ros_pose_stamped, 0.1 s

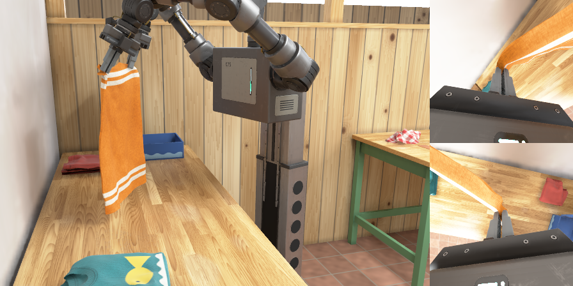R 490 -200 518, 34 -6 -94, 7 -99 9, 5. L 656 1 520, 47 -18 -86, -88 -13 -46, 4. Base. Camera 1099 1218 590, -56 -79 -24, -82 57 0
right_pose: {position: {x: 0.4902, y: -0.2000, z: 0.5181}, orientation: {x: 0.984, y: 0.041, z: 0.171, w: 0.037}}
right_gripper: {position: 0.0050}
left_pose: {position: {x: 0.6565, y: 0.0010, z: 0.5202}, orientation: {x: -0.711, y: 0.653, z: -0.242, w: 0.099}}
left_gripper: {position: 0.0036}
base: {forward: 0.0000, left: 0.0000, turn_left: 0.000}

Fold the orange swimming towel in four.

right_pose: {position: {x: 0.4901, y: -0.2000, z: 0.5183}, orientation: {x: 0.984, y: 0.041, z: 0.171, w: 0.038}}
right_gripper: {position: 0.0029}
left_pose: {position: {x: 0.6565, y: 0.0011, z: 0.5204}, orientation: {x: -0.711, y: 0.653, z: -0.243, w: 0.100}}
left_gripper: {position: 0.0000}
base: {forward: 0.0000, left: 0.0000, turn_left: -0.001}
